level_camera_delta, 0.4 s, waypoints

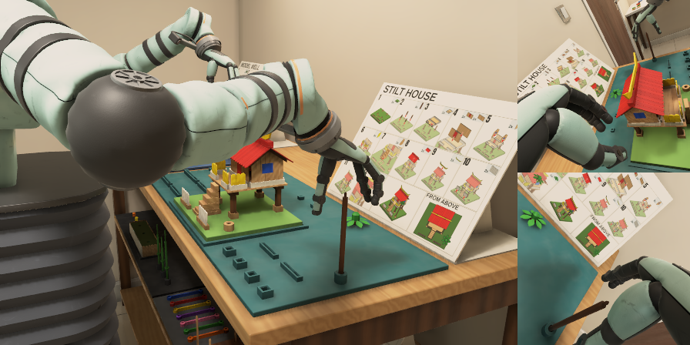R 130 247 686, 4 100 2, 91 -5 40, 81, tips 13 -8 104, 20 87 105, 5 88 105. L -87 147 1143, -5 95 -31, -88 10 46, 30, tips 12 -18 105, 18 -61 105, 4 -60 106. Base. Camera 388, 0 28 96, 100 0 0

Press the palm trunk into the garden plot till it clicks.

R500500500500500500465t500520501i500482500m500479500 L500500500500500500501t500499500i500500500m500500500 B500500500
